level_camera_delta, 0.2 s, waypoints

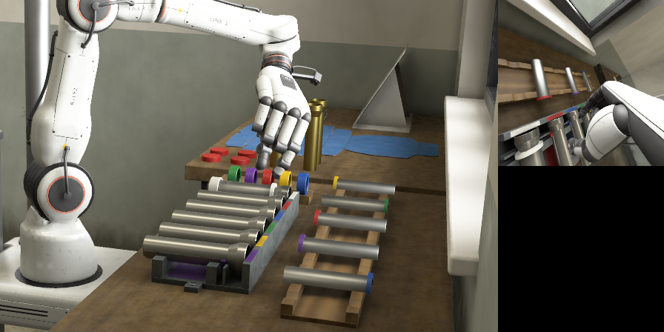R 60 371 1608, -30 94 -17, 38 -5 -92, 34, tips 21 28 177, 21 105 178, 9 61 105, -14 57 93, -30 56 84. Camera 495, 1 23 97, 100 -5 0

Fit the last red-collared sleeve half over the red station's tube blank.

R512497497502484497499t500500500i500500500m500500500r500500500l500500500
